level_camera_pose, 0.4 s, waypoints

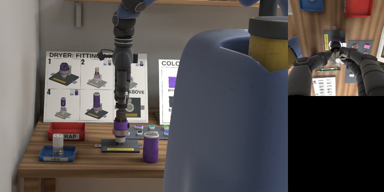R -60 403 1588, -1 100 5, -1 -5 100, 17, tips 0 -20 176, 15 19 178, -15 20 178. Camera 584, 1 24 97, 100 -4 0
R485601647499600505499495600017t500500500i500500500m500500500

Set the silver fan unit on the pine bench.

R485598647500600505499495600002t500510497i500494498m500491497
